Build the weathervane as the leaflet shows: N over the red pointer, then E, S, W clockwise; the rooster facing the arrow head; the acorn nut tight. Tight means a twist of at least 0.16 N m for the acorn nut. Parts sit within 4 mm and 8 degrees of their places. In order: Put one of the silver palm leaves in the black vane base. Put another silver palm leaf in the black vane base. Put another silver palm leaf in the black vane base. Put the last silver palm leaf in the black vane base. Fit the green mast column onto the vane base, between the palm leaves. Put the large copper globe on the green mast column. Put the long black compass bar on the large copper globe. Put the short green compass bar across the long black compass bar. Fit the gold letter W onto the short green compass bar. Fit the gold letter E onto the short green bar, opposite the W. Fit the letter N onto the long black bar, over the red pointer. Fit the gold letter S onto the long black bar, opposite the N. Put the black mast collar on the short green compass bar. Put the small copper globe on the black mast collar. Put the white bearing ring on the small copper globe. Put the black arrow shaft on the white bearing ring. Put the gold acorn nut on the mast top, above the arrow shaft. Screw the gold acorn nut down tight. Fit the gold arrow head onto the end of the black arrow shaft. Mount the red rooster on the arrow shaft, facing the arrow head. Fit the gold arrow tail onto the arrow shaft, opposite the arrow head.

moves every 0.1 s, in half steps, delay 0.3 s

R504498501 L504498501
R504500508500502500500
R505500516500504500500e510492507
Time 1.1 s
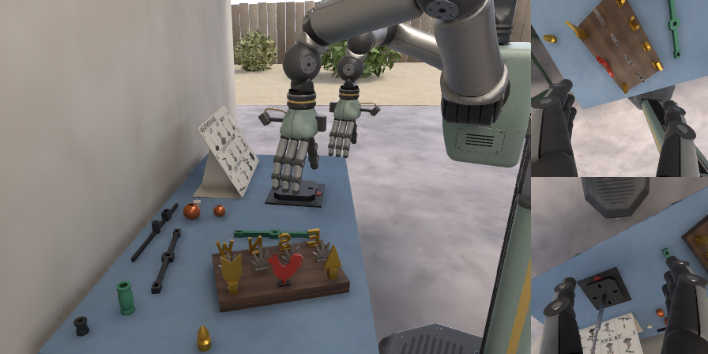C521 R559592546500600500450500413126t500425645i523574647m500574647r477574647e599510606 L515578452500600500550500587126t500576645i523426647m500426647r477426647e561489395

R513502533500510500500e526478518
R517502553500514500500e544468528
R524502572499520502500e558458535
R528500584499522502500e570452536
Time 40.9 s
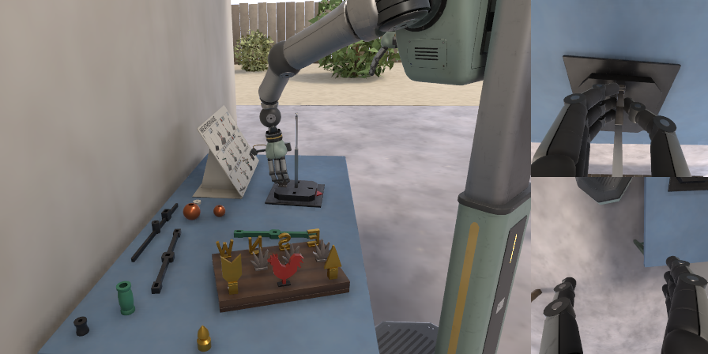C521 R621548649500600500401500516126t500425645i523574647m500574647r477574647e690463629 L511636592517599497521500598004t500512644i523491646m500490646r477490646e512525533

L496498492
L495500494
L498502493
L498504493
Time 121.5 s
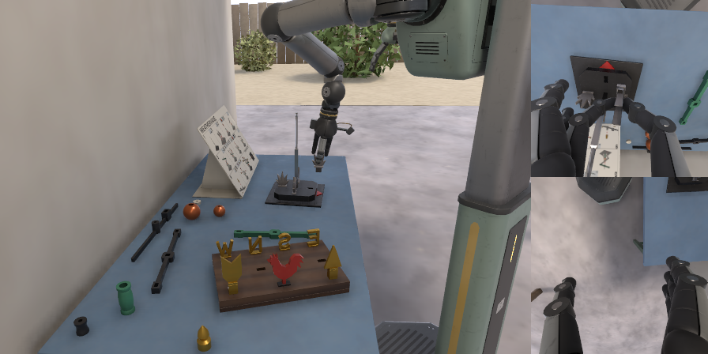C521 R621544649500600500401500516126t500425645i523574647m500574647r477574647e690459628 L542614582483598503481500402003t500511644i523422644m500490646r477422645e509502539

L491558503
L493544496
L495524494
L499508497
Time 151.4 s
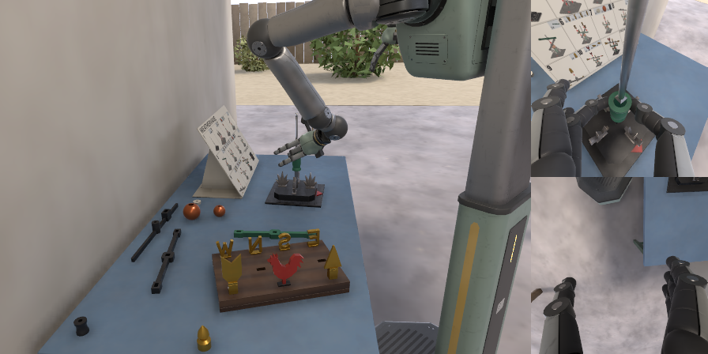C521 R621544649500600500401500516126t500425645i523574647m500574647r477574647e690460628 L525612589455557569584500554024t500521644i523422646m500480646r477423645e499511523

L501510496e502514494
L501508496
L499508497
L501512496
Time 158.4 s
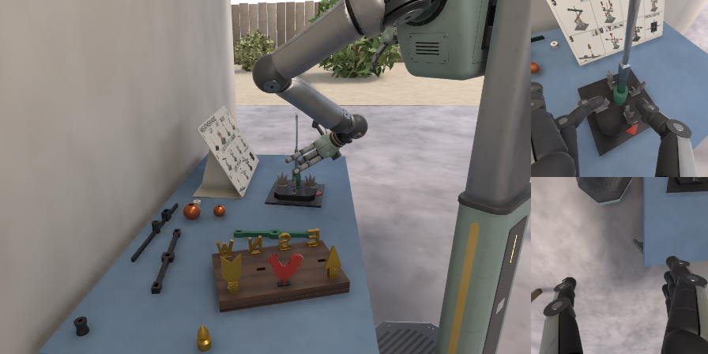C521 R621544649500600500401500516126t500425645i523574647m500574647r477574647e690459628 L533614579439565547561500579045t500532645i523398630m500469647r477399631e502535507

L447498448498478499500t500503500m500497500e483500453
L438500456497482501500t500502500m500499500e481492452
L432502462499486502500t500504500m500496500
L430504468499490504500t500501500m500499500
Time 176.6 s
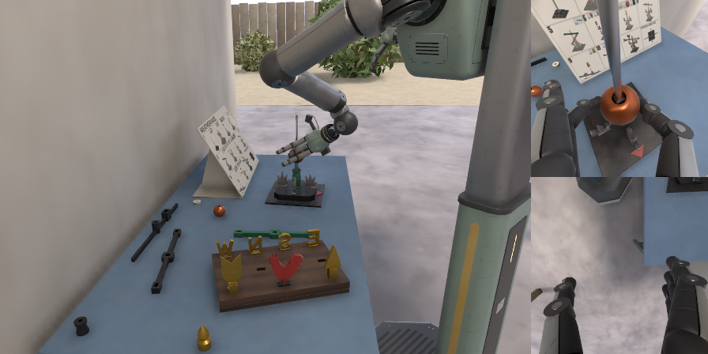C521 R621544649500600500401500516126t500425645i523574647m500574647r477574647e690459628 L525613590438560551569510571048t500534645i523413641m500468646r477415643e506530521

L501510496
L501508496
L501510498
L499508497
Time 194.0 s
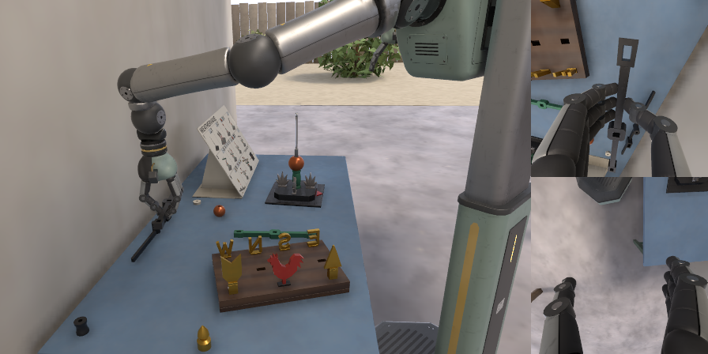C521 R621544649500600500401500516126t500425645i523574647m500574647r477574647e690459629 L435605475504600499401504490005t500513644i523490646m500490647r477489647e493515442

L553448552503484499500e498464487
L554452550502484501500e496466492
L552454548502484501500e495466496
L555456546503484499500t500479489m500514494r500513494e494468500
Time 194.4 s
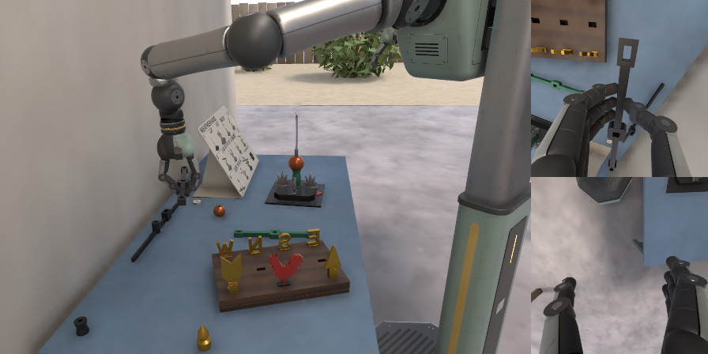C521 R621544649500600500401500516126t500425645i523574647m500574647r477574647e690460628 L446595485505600500403505478005t500513644i523491646m500490647r477489647e493506437

L553456546503484499500e492470504
L554458548503484499500e491472510
L554460548500482500500e490474514
L554462548500482500500e488474517
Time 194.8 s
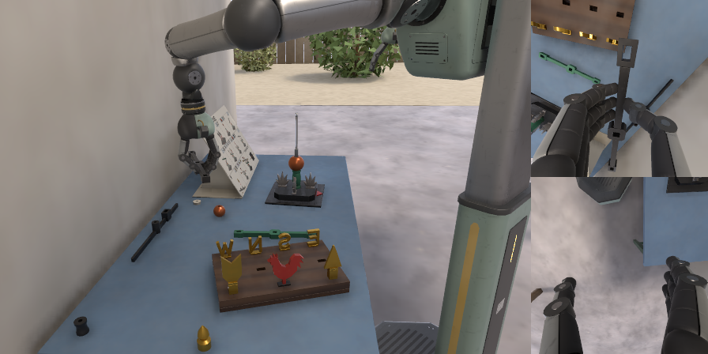C521 R621544649500600500401500517126t500425645i523574647m500574647r477574647e690459629 L457586496505600501406505466005t500513644i523491646m500490647r477489647e492499436

Re494498500 L554464548502482501500e487476521
L557466551503482499500e487478523
L558470549501480498500e485480529
L559476547500480500500e486484533
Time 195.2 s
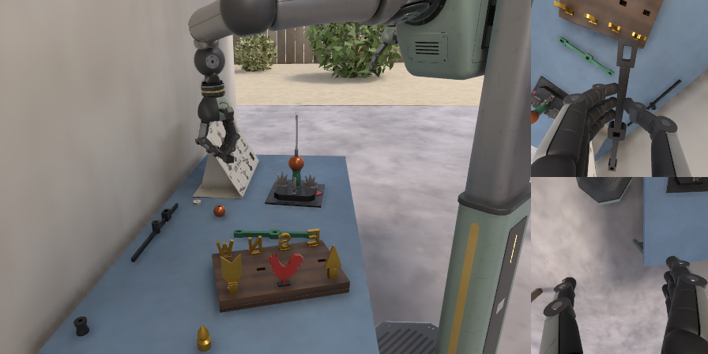C521 R621544649500600500401500517126t500425645i523574647m500574647r477574647e690459629 L469579507504600502412504453005t500513644i523491646m500490647r477489647e490493439

L560478550502482501500e485488535
L562478551502482501500e484486539
L558478549500480500500e483480547
Re494500500 L560478550500480500500e483474553
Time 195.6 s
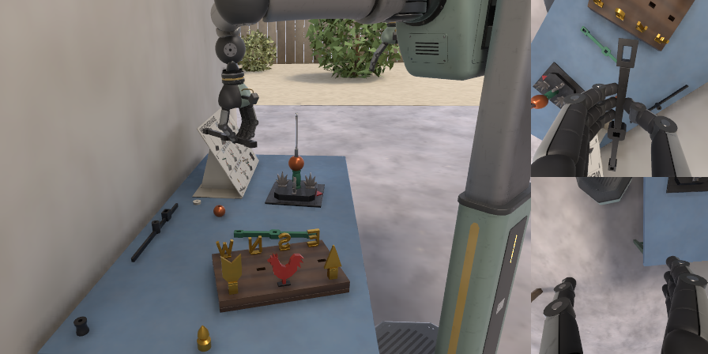C521 R621544649500600500401500516126t500425645i523574647m500574647r477574647e690459628 L481573518504600503419505441005t500513644i523491646m500490647r477489647e487489445

L560480550503480499500e488470553
L560484550503480499500e490466560
L560488550500480500500e489462568
L562488551500480500500e494458574
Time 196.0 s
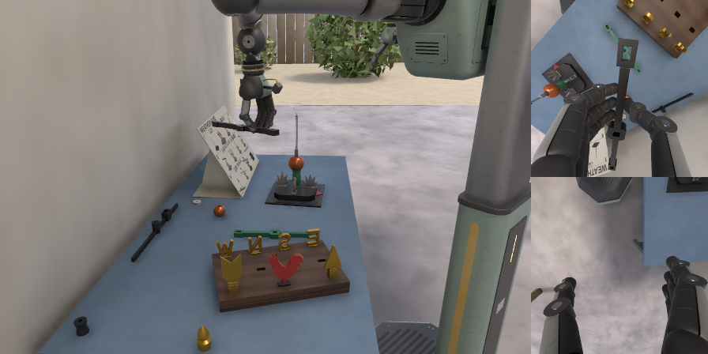C521 R621544649500600500401500516126t500425645i523574647m500574647r477574647e690459628 L494569529504600503429505430005t500513644i523491646m500490647r477489647e484484456

L562488551502480501500e500454575
L564488551502478501500e504452581
Re497504503 L564486551502478501500e508462582
L564486549500480500500e511478581
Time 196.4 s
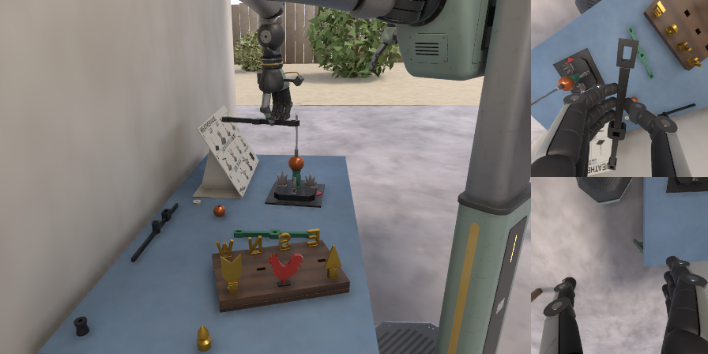C521 R621544649500600500401500516126t500425645i523574647m500574647r477574647e690459628 L507567541503600504441505420005t500513644i523491646m500490647r477489647e483475472

L564488549501480498500e513488579
L563488553503480499500e515490580
L561490552502480501500e521492582
L557492553502480501500i500510497r500514494e525494581
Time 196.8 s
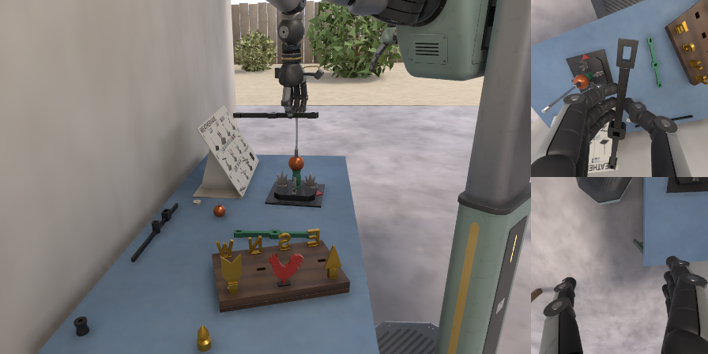C521 R621544649500600500401500516126t500425645i523574647m500574647r477574647e690460628 L521565553502600504454504411005t500513644i523490646m500490647r477489647e485468490

L551498558502482501500e528500580
L544504566502484501500e532504579
L534512567500486500500e533510575
L525512568500490500500
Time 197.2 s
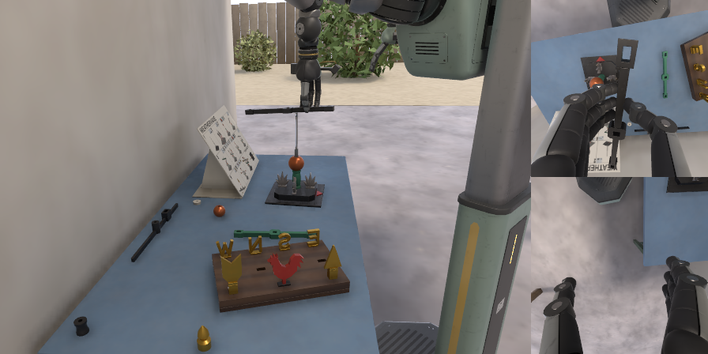C521 R621544649500600500401500516126t500425645i523574647m500574647r477574647e690459629 L533564565502600505468505405005t500513644i523490646m500490647r477490646e490467507

L518514564502492501500
L512514556502492501500
L508510540
L505504525502498501500
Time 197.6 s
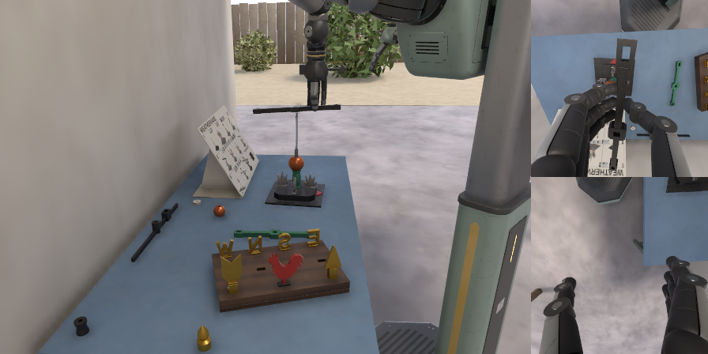C521 R621545649500600500401500517126t500425645i523574647m500574647r477574647e690459629 L540567581501600504477504403005t500513644i523490646m500490647r477490647e497469523

L501500509
L500498500
hold
hold
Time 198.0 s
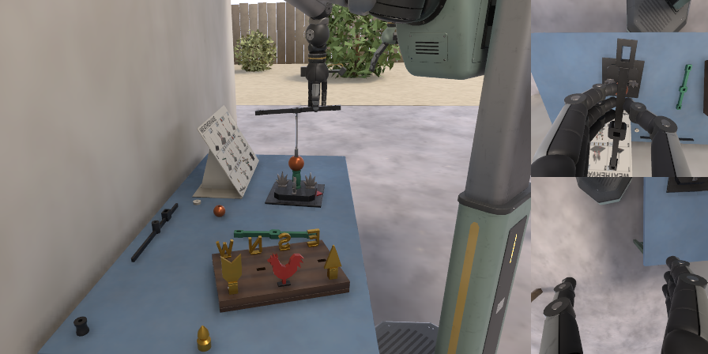C521 R621545649500600500401500516126t500425645i523574647m500574647r477574647e690459628 L541569588501600504479505402005t500513644i523490646m500490647r477490647e500471528

hold
hold
L499498496
L497500495
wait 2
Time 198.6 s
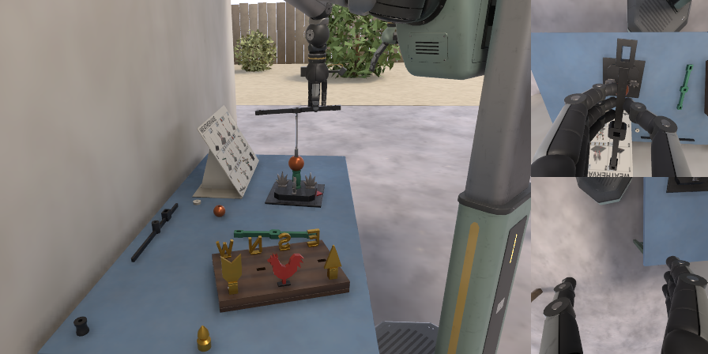C521 R621545649500600500401500516126t500425645i523574647m500574647r477574647e690459628 L541569588501600505479505402005t500513644i523490646m500490647r477490647e500471528

hold
L499498496503498505500
L501500496504498508500
L501502496501498509500
L501502498501498509500
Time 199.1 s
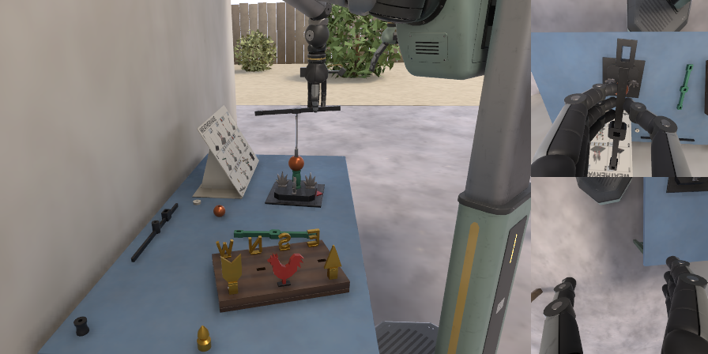C521 R621544649500600500401500516126t500425645i523574647m500574647r477574647e690459628 L540569588501600505479505402005t500513644i523490646m500490647r477490647e500471528

L501500498504498508500
L501500496502500507500
L499502496501500504500t500480490i500511495r500514493
L499504497
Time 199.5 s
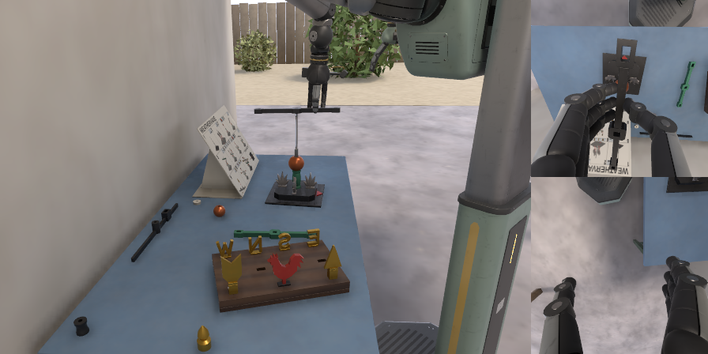C521 R621544649500600500401500516126t500425645i523574647m500574647r477574647e690459628 L540570588495600507481506402005t500513644i523490646m500490647r477490646e502471530

L499506497
L499506496
L499508496
L499512496
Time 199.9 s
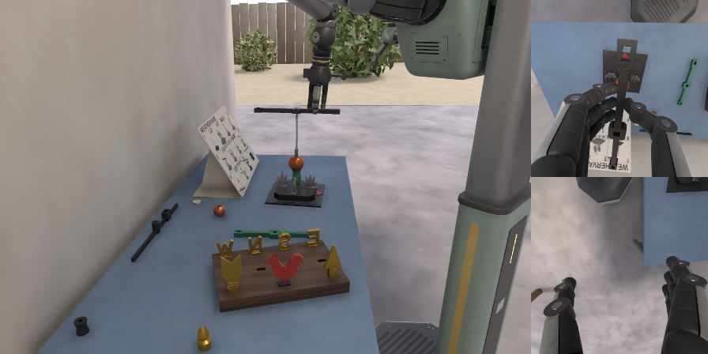C521 R621544649500600500401500517126t500425645i523574647m500574647r477574647e690459628 L540571588493599507481506402005t500513644i523491646m500490647r477490646e502472530

L501516496
L501520496e506508508
L501524498
L501526498
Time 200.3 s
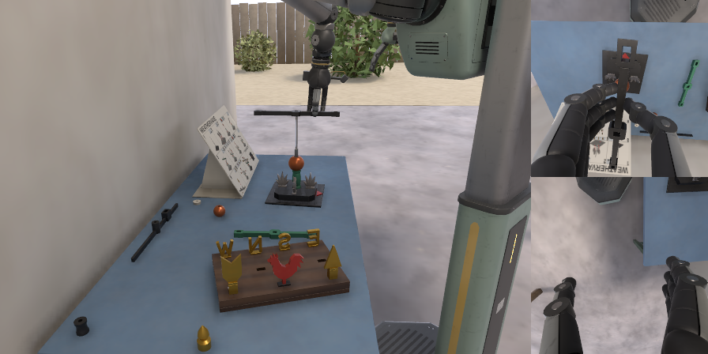C521 R621544649500600500401500516126t500425645i523574647m500574647r477574647e690459628 L540574588493599507481506402005t500513644i523491646m500490647r477490646e502474531

L501528498
L499528497
L499528496
L501530496
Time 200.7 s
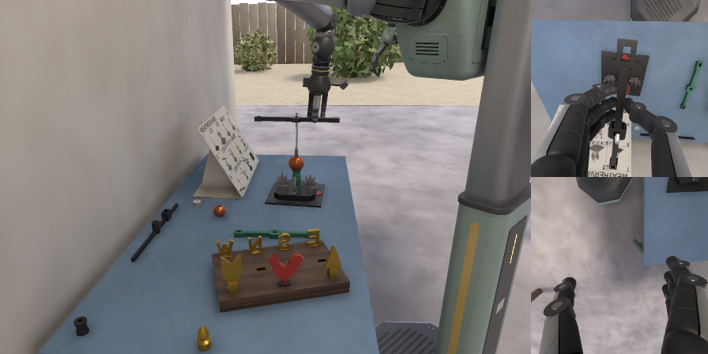C521 R621544649500600500401500516126t500425645i523574647m500574647r477574647e690459628 L540580588493600507481505402005t500513644i523491646m500490647r477490646e503477532

L501530496
L499528496
L499528497
L501528498
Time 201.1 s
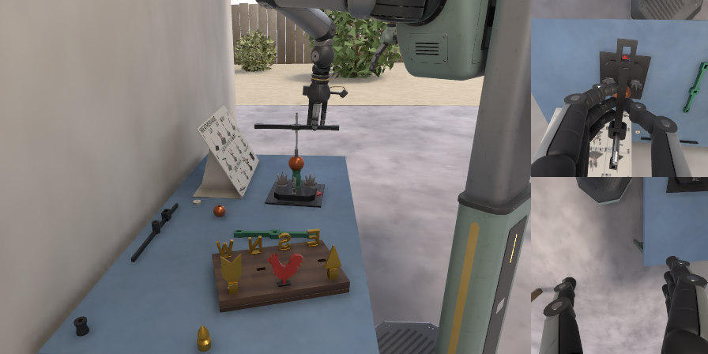C521 R621544649500600500401500516126t500425645i523574647m500574647r477574647e690459628 L540587588493600507480505402005t500513644i523490646m500490647r477490646e503482533

L501528496e506514508
L501526496
L501524498
L497522497
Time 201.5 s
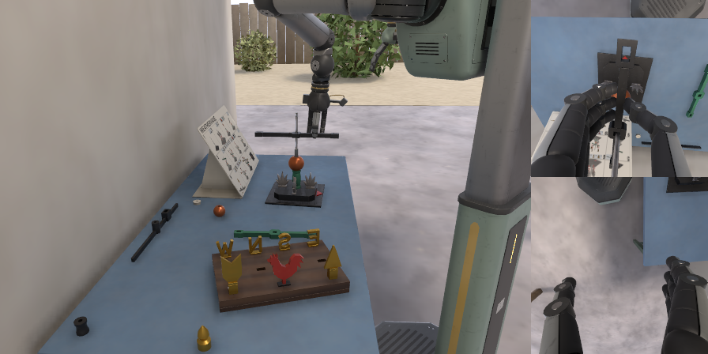C521 R621544649500600500401500516126t500425645i523574647m500574647r477574647e690459628 L540594588493600507481506402005t500513644i523490646m500490647r477490646e504486534

L499516497
L499512497
L499508497
L501504496
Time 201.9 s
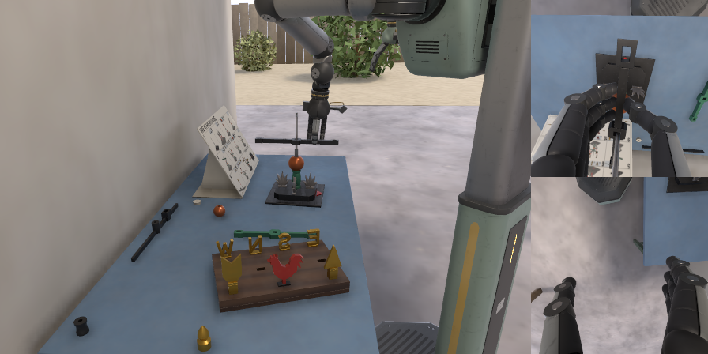C521 R621545649500600500401500517126t500425645i523574647m500574647r477574647e690459629 L540600588493600507480505402005t500513644i523490646m500490647r477490646e504489535

L501502496
hold
hold
hold
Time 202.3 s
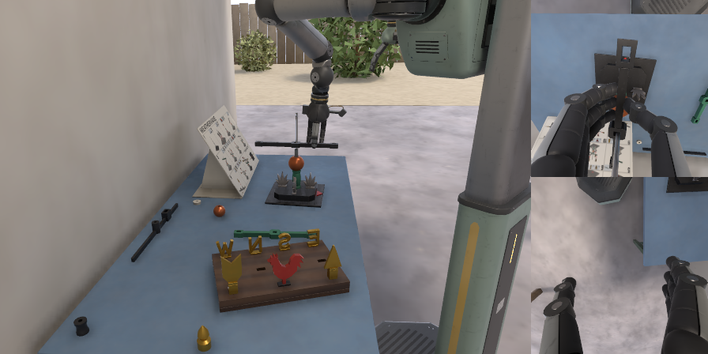C521 R621544649500600500401500516126t500425645i523574647m500574647r477574647e690459629 L540602588493599507480506402005t500513644i523490646m500490647r477490646e504490535

hold
L500496494501500503500
L502496492
L502498494501500503500
L501498496
L501502496
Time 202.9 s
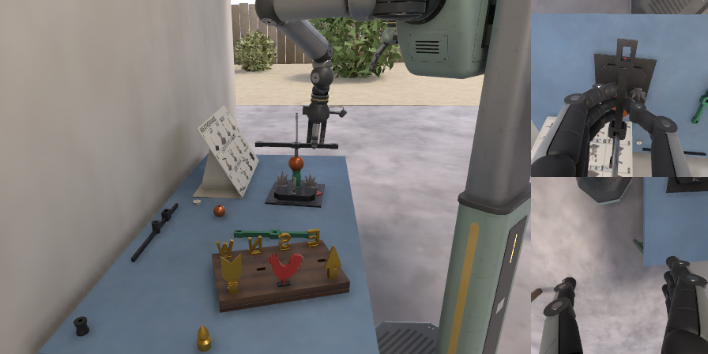C521 R621544649500600500401500516126t500425645i523574647m500574647r477574647e690459629 L540602587492599507480506402005t500513644i523490646m500490647r477490646e504490535

hold
L499504497
hold
L501502498
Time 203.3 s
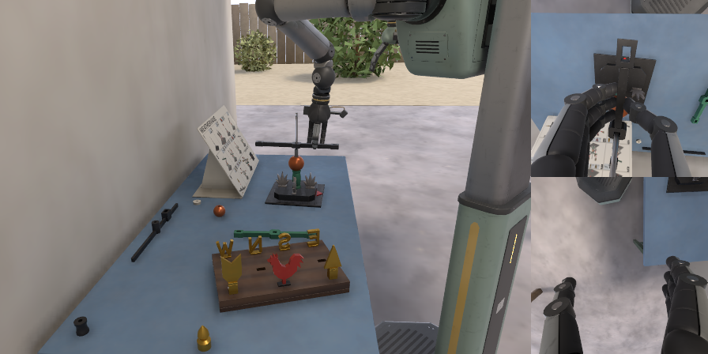C521 R621544649500600500401500516126t500425645i523574647m500574647r477574647e690459629 L541602587492599508480506402005t500513644i523490646m500490647r477490646e505491535

L501502498
L501506496
L501506496
L501506496
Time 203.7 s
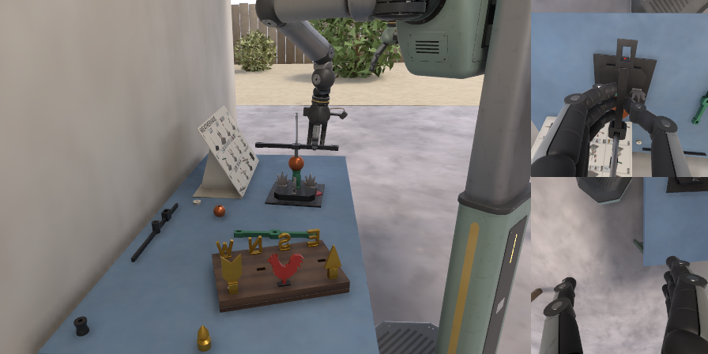C521 R621544649500600500401500516126t500425645i523574647m500574647r477574647e690459629 L541603587492599508480506402005t500513644i523490646m500490647r477490646e505492536

L501506496
L501508496
L501508496
L501508496
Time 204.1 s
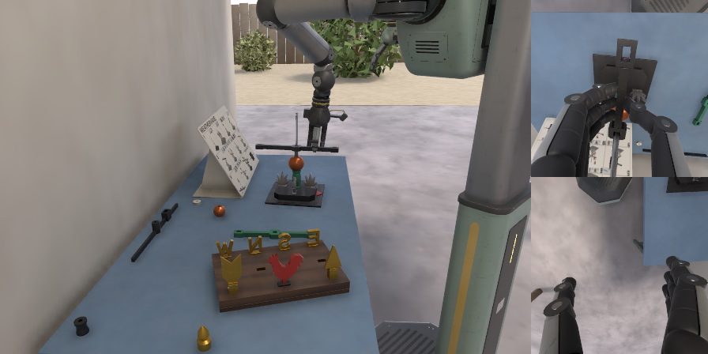C521 R621544649500600500401500516126t500425645i523574647m500574647r477574647e690459629 L541605587492599508480506402005t500513644i523491646m500490647r477490646e505493536

L501506496
L501506498
L501506498
L501506496
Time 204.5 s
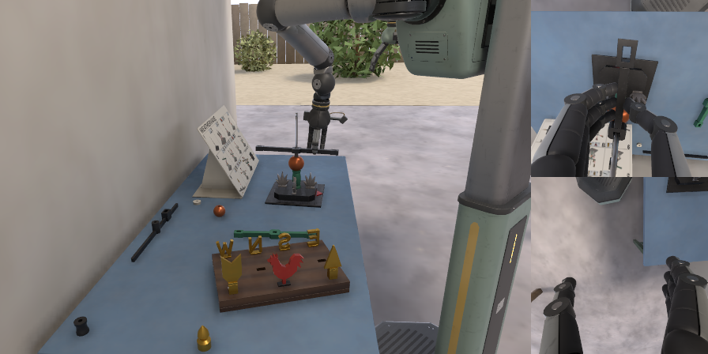C521 R621545649500600500401500516126t500425645i523574647m500574647r477574647e690459629 L541607587492599508480506402005t500513644i523491646m500490647r477490646e505495536

L501506496
L501508496
L501506496e505502506
L501504496e505500506
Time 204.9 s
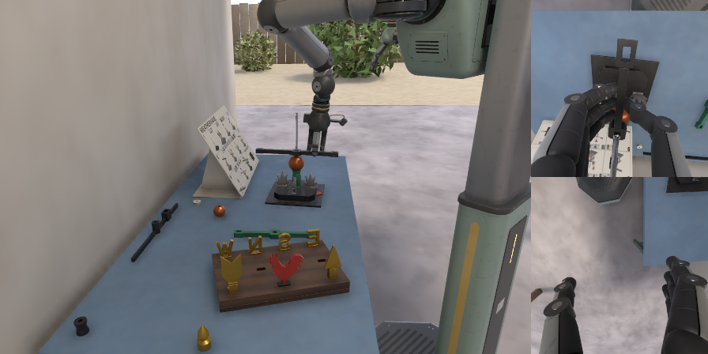C521 R621544649500600500401500516126t500425645i523574647m500574647r477574647e690459629 L541609587492599508480506402005t500513644i523490646m500490647r477490646e506496536

L501502496
L501502498
hold
hold
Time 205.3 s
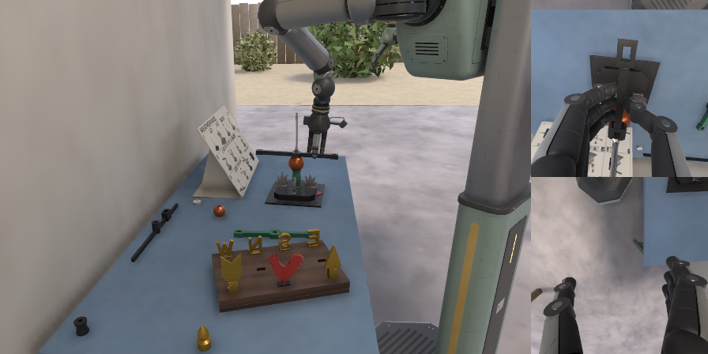C521 R621545649500600500401500516126t500425645i523574647m500574647r477574647e690459628 L541611587492599508480506402005t500513644i523490646m500490647r477490646e506496537

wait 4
L501498498
hold
Lt500480491m500515493
hold
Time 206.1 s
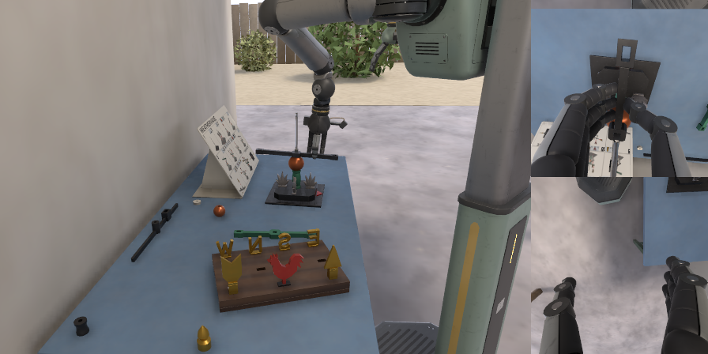C521 R621544649500600500401500516126t500425645i523574647m500574647r477574647e690459628 L541611587491599508480506402005t500513644i523490646m500490647r477490646e506496537

Lt500488495i500507497m500509496r500508496
Lt500498499i500501500m500501500r500501500
Lt500500499i500499500m500499500r500499500
Lm500499500
